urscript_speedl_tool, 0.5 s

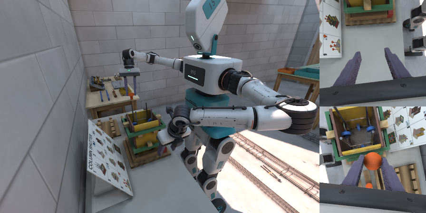R -202 345 912, 2 94 -34, -100 0 -5, 42. L 15 479 519, -20 91 37, 88 0 47, 60. Base. Camera 1439, -1 44 90, 100 3 0

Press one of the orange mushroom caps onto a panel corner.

speedl(in_tool([0.263, -0.055, 0.036, 0.00, 0.00, 0.00]), a=5) # right
rq_move(190) # right
speedl(in_tool([0.000, 0.000, 0.000, 0.00, 0.00, 0.00]), a=5) # left
rq_move(136) # left
set_base([0.000, 0.000, 0.000])
